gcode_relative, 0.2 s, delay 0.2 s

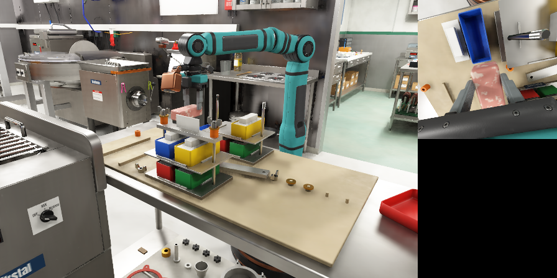R 505 -348 184, 0 0 -100, 28 96 0, 52. Base. Camera 1561 106 465, -88 -32 -34, -35 94 1

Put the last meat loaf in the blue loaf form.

G91 G1 X-39.3 Y0.1 Z-25.5 A0.0 B0.0 C0.0 S41.7
